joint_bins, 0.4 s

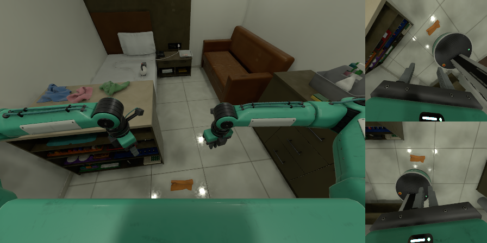R joints 82 44 -96 130 78 -84 69, 414 -144 958, 0 0 -100, 30 -95 0, 12. L joints 83 58 -89 139 84 -90 34, 377 216 1009, -1 0 -100, -74 -67 1, 60. Torso joints 689. Base. Head 0 50. Camera 132 0 1476, 64 0 -77, 0 -100 0

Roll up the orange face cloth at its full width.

129 128 127 128 128 128 128 27 128 129 129 128 129 127 127 139 100 128 128 128 128 128
